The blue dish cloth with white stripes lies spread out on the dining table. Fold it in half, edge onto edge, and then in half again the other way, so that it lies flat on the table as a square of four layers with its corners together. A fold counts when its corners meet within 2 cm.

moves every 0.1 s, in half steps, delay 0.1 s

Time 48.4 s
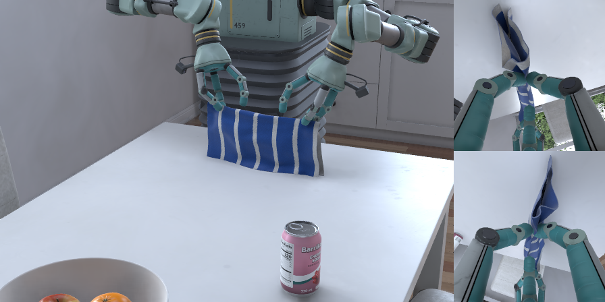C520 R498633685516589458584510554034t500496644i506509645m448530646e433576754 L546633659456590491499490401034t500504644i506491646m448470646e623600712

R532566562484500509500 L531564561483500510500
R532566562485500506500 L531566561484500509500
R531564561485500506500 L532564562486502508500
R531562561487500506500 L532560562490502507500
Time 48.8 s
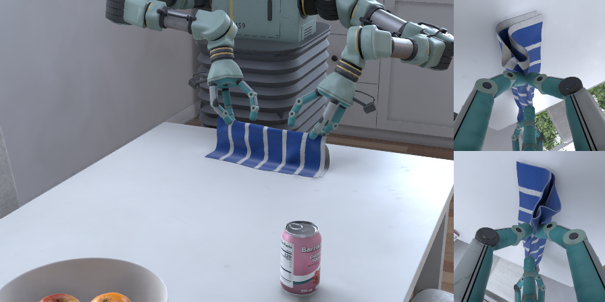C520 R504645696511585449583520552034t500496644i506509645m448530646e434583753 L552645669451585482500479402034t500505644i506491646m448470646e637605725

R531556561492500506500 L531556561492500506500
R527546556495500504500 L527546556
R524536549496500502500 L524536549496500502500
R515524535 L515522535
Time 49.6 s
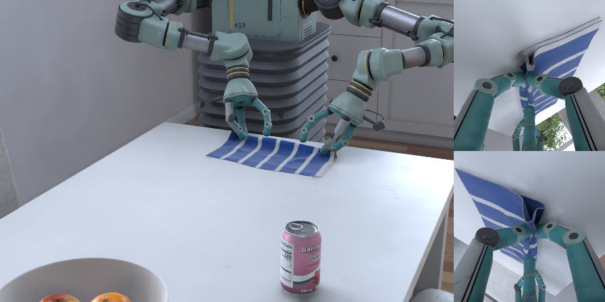C520 R511658710508582444582526550034t500496644i506509645m448530646e439591750 L559658683448583477501474404034t500505644i506491646m448470646e648603736

hold
hold
hold
R498496501
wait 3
R503496507t500488502i510500500m519489501 L504496509t500512501i510500499m519511501
R506494513t500473502i526507502m525485500 L506494515t500526501i525492499m526515500
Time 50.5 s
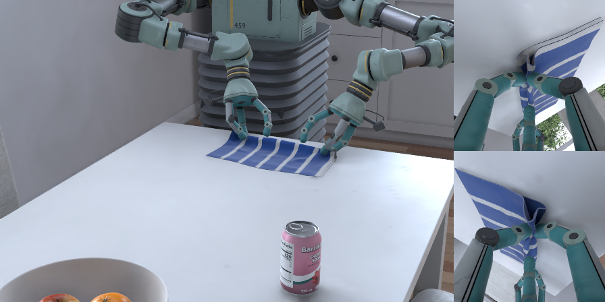C520 R511658710508582444582526550033t500494644i507508644m452528647e439591750 L560658683448583478500474403033t500507645i507492646m451472647e648602736

R509492520t500469502i529509502e515486494 L510492522t500530501i528490500
R510492522t500482501i515507502m512493499e512480493 L510490522t500518501i515493501m512507499
R510492524t500496501e514478492 L510492524t500504501i507496502
R511494526t500503501i503504502e516486493 L511492526t500497501i503497503
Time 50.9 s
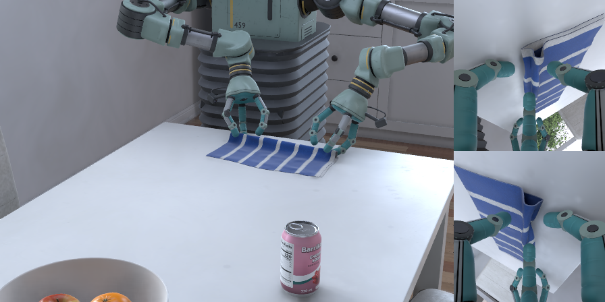C520 R513657713509582444582526550047t500466646i526513645m473515647e441588749 L561657686448583477500474404047t500533646i527487645m473485647e650599738

R510488524t500503500i503504502 L510488524i503496502
R510482522 L509482520i502496502
R506480515i500501501 L507476516i500499501
R503474512i498499500 L504468514i498501500
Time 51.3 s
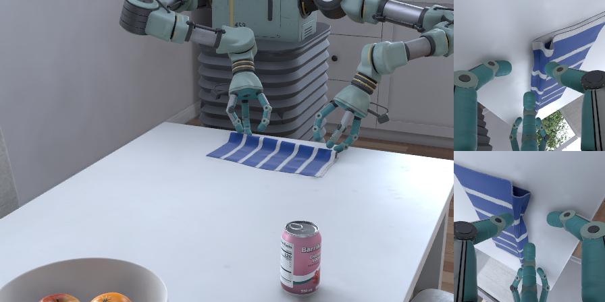C520 R515655716508582444582526551047t500469647i529517647m474515647e443585748 L563655690448583477501474403047t500530647i529483647m474485647e653594740

R497462512 L496456511505498496500
R488450516503500501500 L486448508512494493500i498502499
R465446520505500502500i499499499 L473452503520490487500
R442450521507500501500e447456528 L462466499526486480500
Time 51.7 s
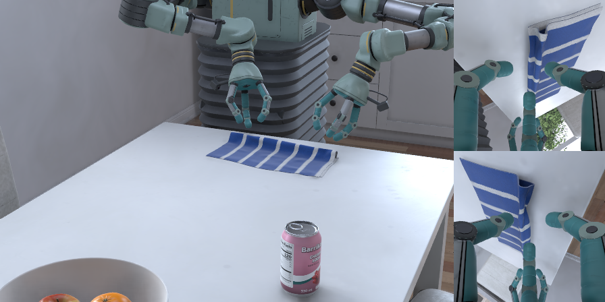C520 R513647719508583445582526551045t500469647i527516647m474515647e441579749 L562647691453586481503480402045t500530647i527485647m474485647e651595737

R426458522510500502500 L456476493529482476500
R419464520512500501500 L451482493529482476500
R417468519512500501500 L452484491528480474500
R415470520512500501500 L452488491527480473500
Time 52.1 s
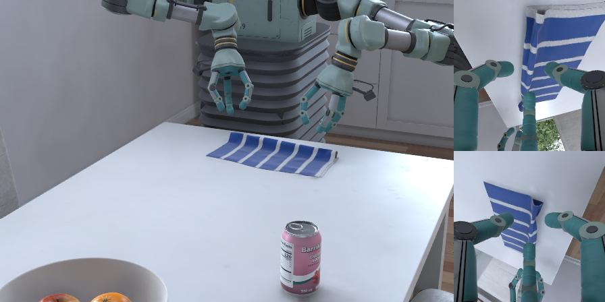C520 R499640723507587451582523552045t500469647i526515646m474515647e427573757 L554644690467594493512497401045t500530647i527485647m474485647e636604723

R417472519512500501500 L452488491525480473500
R415474520512500501500e428472565 L452490491525480473500
R416474517512500501500e432476565 L453490492523480472500
R414474518512500501500e437476569 L452492491522482471500
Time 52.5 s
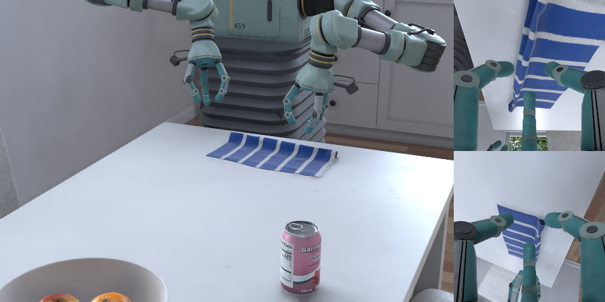C520 R485637726507590456582520554045t500469647i526515646m474515647e417570766 L547643688482598504524509403045t500530647i527485647m474485647e623604713

R414474518512500501500 L452492491522482471500
R415476520512500501500 L452494491522480471500
R414474518512500503500 L452490491519480470500
R417474519512500503500 L452490491519480470500e400454466
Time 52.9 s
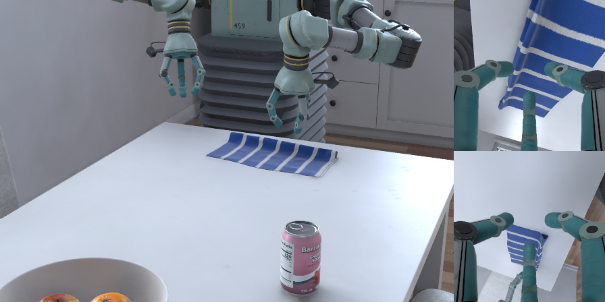C520 R468632729506593464582516555045t500469647i526515646m474515647e403565782 L538642686501598519539517410045t500530647i527485647m474485647e601597702

R422476517510500502500 L455492492516482471500e405448472
R432480515509500500500 L462492493513484475500e417450480
R450484511507500501500 L473494494509488481500
R468490507 L483496496506492489500
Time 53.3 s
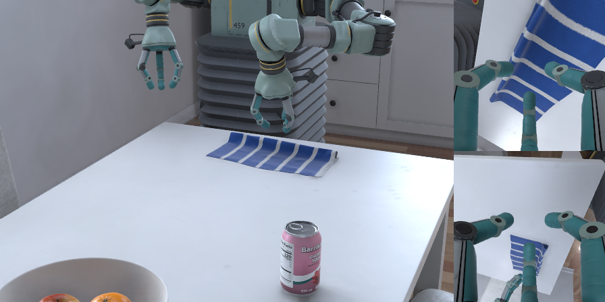C520 R455628732505595470581514557045t500469647i526515646m474515647e397563793 L531641685515595529551517416045t500530647i527485647m474485647e586589698

hold
R497496503
L501498502500500500500
hold
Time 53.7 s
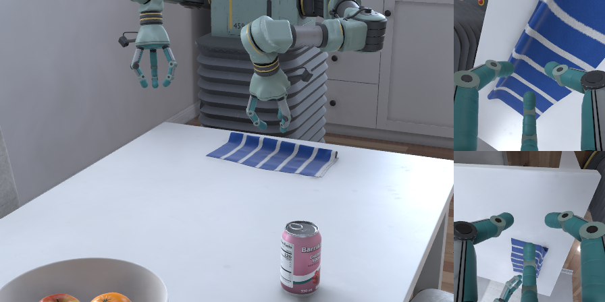C520 R453628733505595470581513557045t500469647i526515646m474515647e397563794 L530641684516594530553517417045t500530647i527485647m474485647e583588698

hold
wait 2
L503498501
R503498501
hold
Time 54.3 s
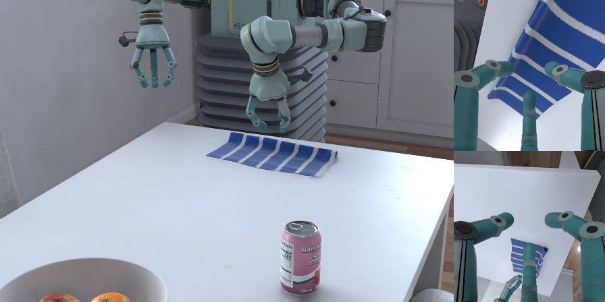C520 R453628733505595470581514557045t500469647i526515646m474515647e397563794 L530641684517594530553517417045t500530647i527485647m474485647e583588698

L503498503
hold
hold
L501498502
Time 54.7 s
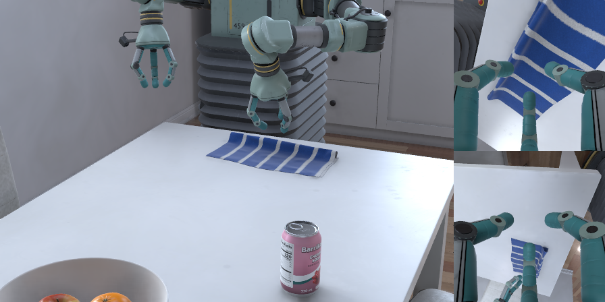C520 R453628732505595470581514557045t500469647i526515646m474515647e397563794 L530641684517594530553517417045t500530647i527485647m474485647e584588698

Lt500502500i511493501m499499500
Li514492502
Li514492502
Li514492501
Li514492500
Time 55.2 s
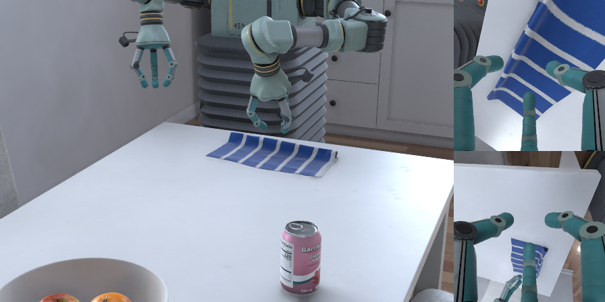C520 R453628732505595470581514557045t500469647i526515646m474515647e397563794 L530641684517594530553517417058t500532647i542476649m473484647e584588698

Li514492499
Li514492498
Li514492497
Li514492496
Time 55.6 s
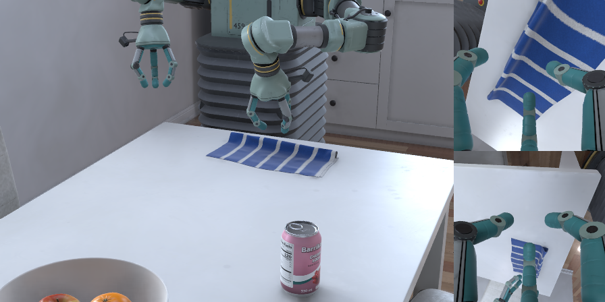C520 R453628732505595470581514557045t500469647i526515646m474515647e397563794 L530641684517594530553517417072t500532647i559466647m473484647e584588698

Li513492496
Li510494497
Li508496498
Li506496498
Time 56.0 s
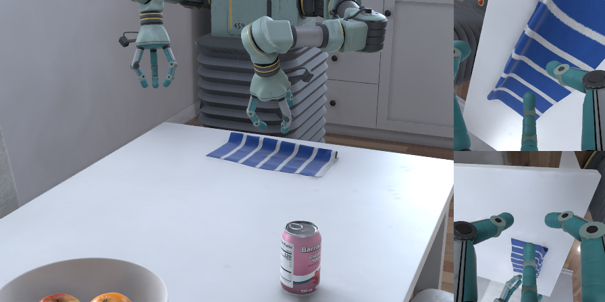C520 R453628732505595470581514557045t500469647i526515646m474515647e397563794 L530641684517594530553517417082t500532647i573458644m473484647e584588698

Li506497498
L502506504i506496498
L503520507500502500500i505497498
L506542508i505497497
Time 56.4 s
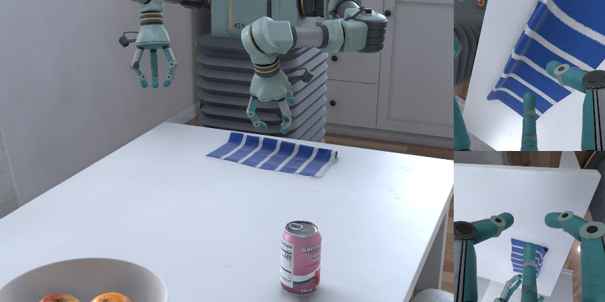C520 R453628733505595470581514557045t500469647i526515646m474515647e397563794 L530642685517594530553517417088t500532647i580454641m473484647e584589698

L509564511500504500500i505497497
L509572509
L506566508
L502550505
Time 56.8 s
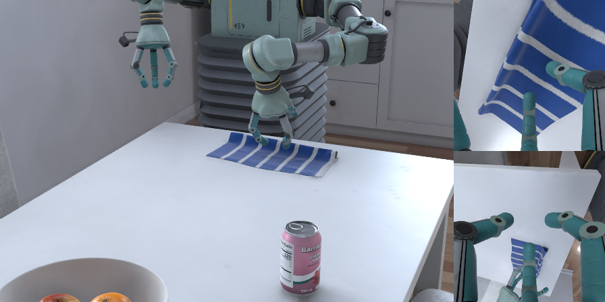C520 R453628732505595470581514557045t500469647i526515646m474515647e397563794 L531655686517594530552517416092t500532647i585451638m473484647e585597699

L502534504
L501518502
hold
L501504502500502500500
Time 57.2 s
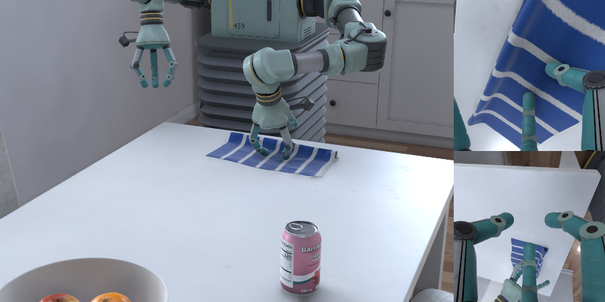C520 R453628733505595470581514557045t500469647i526515646m474515647e397563794 L531659686517594530552517416091t500531646i585451638m473484646e585600699

hold
hold
L501506502500500500500t500497500i482510508m503503500
L500508500499500498500t500496500
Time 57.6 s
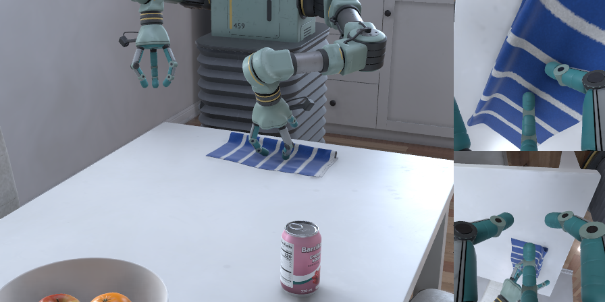C520 R453628733505595470581514557045t500469647i526515646m474515647e397563794 L531659686518594529551517416090t500530646i585451638m474484646e585600699

L500508500m503503500
L500508500t500497501i491506503m503503501
Lt500497501i493504501m502503501
L502508499t500497501m502503501
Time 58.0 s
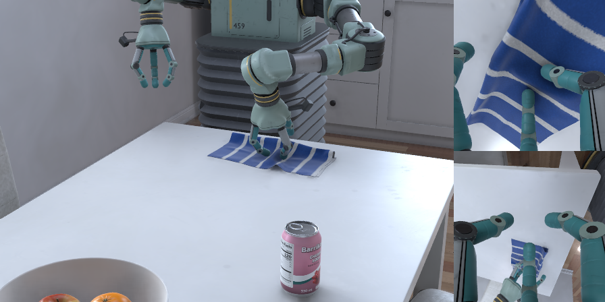C520 R453628733505595470581514556045t500469647i526515646m474515647e397563794 L531659686518594529551516416067t500524646i566462646m479486646e584600699

L502508499t500497501i495503500m502503501
L502508499t500497501i496503500m502503501
L500506500t500498501i495503500m502503501
L500506500t500498501i495503500m502504501
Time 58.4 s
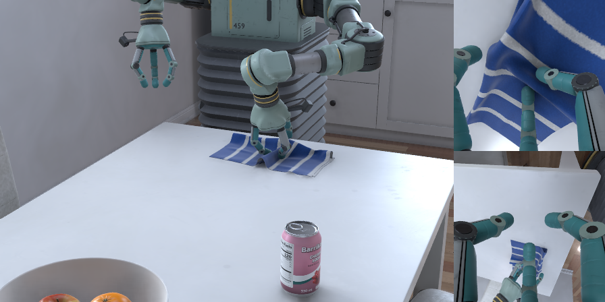C520 R453628733505595470581514557045t500469647i526515646m474515647e397563794 L530660685518594529551516416053t500517645i559466646m485489646e583600699

L500506500t500498501i495503500m502504501
L502506499t500498501i495503500m502504501
L502506499t500498501i495503500m502503500
L502506499t500498501i495503500m502503500
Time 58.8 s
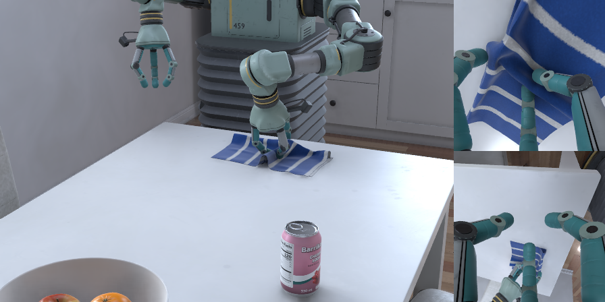C520 R453628733505595470581514557045t500469647i526515646m474515647e397563794 L530660684518594529551516416040t500512645i553470646m491493646e582600699

L500506500t500498501i495503500m502503501
L500506500t500499502i495503500
L500506500t500498502i495503500m502504501
Lt500498501i495503500m503504500
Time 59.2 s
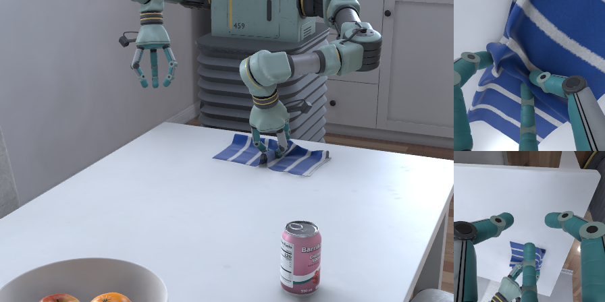C520 R453628733505595470581514557045t500469647i526515646m474515647e397563794 L530660684518594529551516416032t500508646i547473646m493493647e582599699

Lt500501501i495503501m501504500
Li495503500m499503499
Li496502500
Lt500495497i507496500m503505497
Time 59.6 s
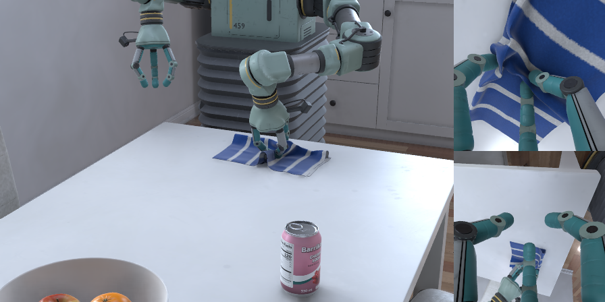C520 R453628733505595470581514556045t500469647i526515646m474515647e397563794 L530660684518594529551516416028t500508646i542476647m493492647e582599699

Lt500494497i512493500m505507496
Li512493500
Li509495500
Lt500496498i507496500
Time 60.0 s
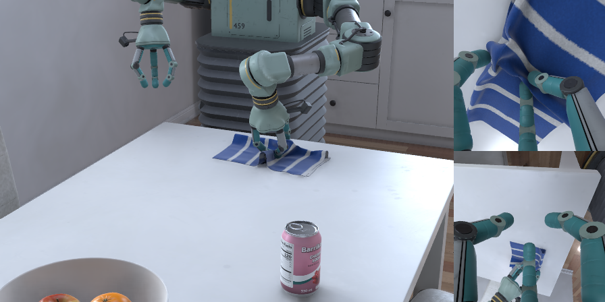C520 R453628733505595470581514557045t500469647i526515646m474515647e397563794 L530660683518594529551516416037t500507645i554469647m494491646e582599699

Li506496500
Li506497500
Li505497500
Li505497500
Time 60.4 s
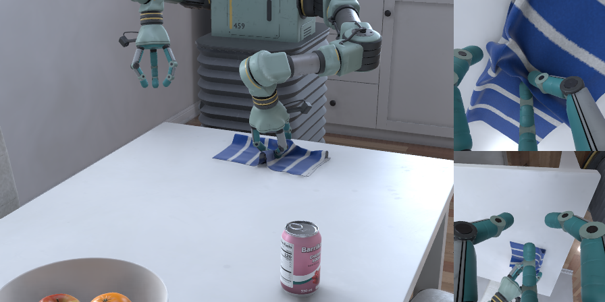C520 R453628733505595470581514557045t500469647i526515646m474515647e397563794 L530660683518594529551516416044t500507645i563464647m494492646e582599699

Li505497500
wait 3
L502500504
L502496504501500502500
L502486504
L502476504
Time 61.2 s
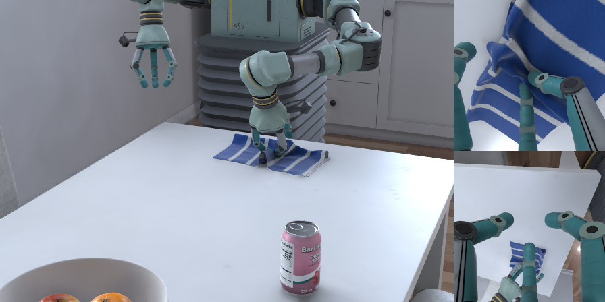C520 R453628732505595470581513557045t500469647i526515646m474515647e397563794 L530660684518594529551517416046t500507645i566462647m494492646e582599699

L502464504
L502464504
L501474502
hold
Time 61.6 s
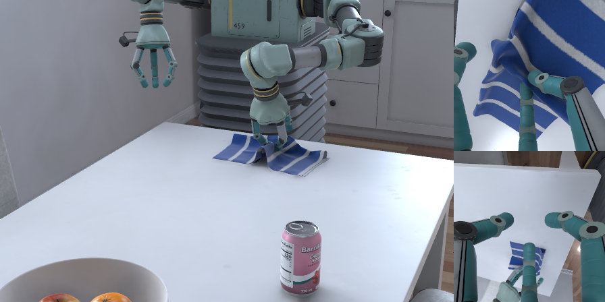C520 R453628733505595470581514557045t500469647i526515646m474515647e397563794 L530655684517594529551517416046t500507645i566462647m494492646e583597698

hold
hold
L501506502
L501514502
L501522502
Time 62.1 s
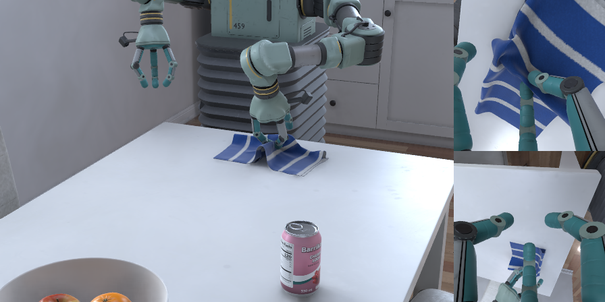C520 R453628732505595470581514557045t500469647i526515646m474515647e397563794 L530655684517594529551517416046t500507645i566462647m494492646e583596698

L501524502
L501522502
L501518502
hold
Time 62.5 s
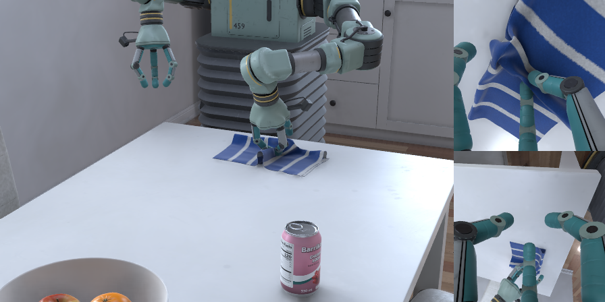C520 R453628732505595470581514557045t500469647i526515646m474515647e397563794 L530659684517594529551517416046t500507645i566462647m494492646e582599699

hold
hold
L502502504t500511501i470517502m488498500
L502502505t500532500i462521499m471489499
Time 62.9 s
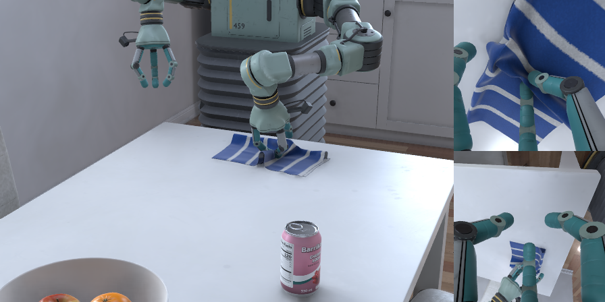C520 R453628733505595470581514557045t500469647i526515646m474515647e397563794 L530660684517594529551517416046t500507645i565462647m494492646e582599699

Lt500535500i468518498m468487499
L504500505t500533499m471487499
L506504504t500522500m479491499
L506506504t500502502i497502499m499500502
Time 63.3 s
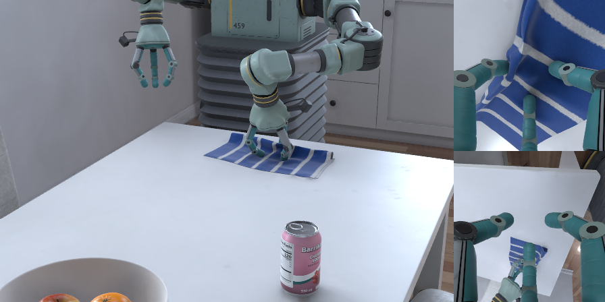C520 R453628733505595470581514556045t500469647i526515646m474515647e397563794 L530659685517594529551516416058t500539643i529483647m467482643e583599699

L506504504502500499500t500486501i489507496m515508500
L507504506t500478497i479512490m526513494
L506504508t500476494i476514488m528516489
L504500509t500486496i486508494m518510493
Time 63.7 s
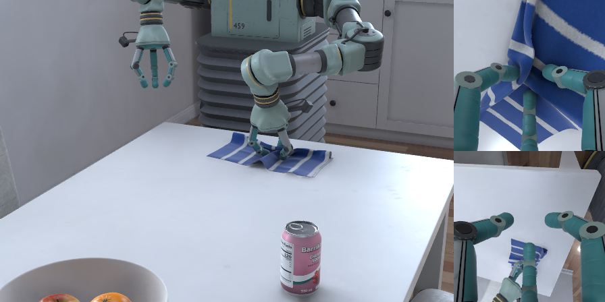C520 R453628732505595470581513557045t500469647i526515646m474515647e397563794 L531660685518594529551517416014t500519641i511493639m488493639e583600699

Lt500496501i499501502m504502501
L503494507t500503504i507496506m495497506
Lt500506505i510494507m491495507
L504496505t500503503i506496505m494497505
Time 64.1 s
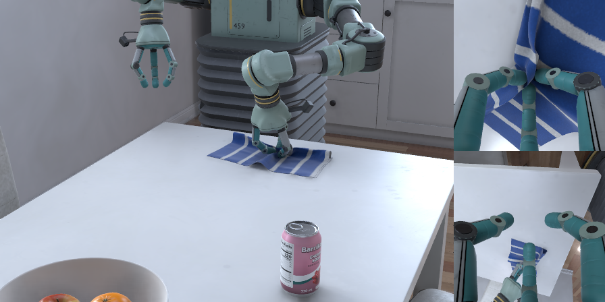C520 R453628733505595470581514557045t500469647i526515646m474515647e397563794 L531660686518594530551517416016t500519644i514492643m488493643e584600699

L504496505t500498501i500500502m499500502
hold
L502494505i499501500m501501500
L502490504t500500501m500500501
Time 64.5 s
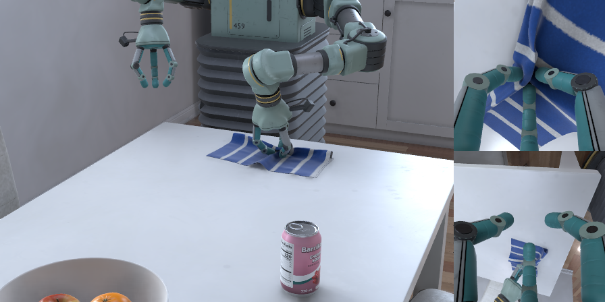C520 R453628732505595470581514557045t500469647i526515646m474515647e397563794 L531659686518594530551517416017t500517645i515492645m487492645e585600699

L501482502t500501501i502499501m499499501
L501474502
L501470502t500505501i504497502m494497501
L501470502t500514501i511494501m487493501
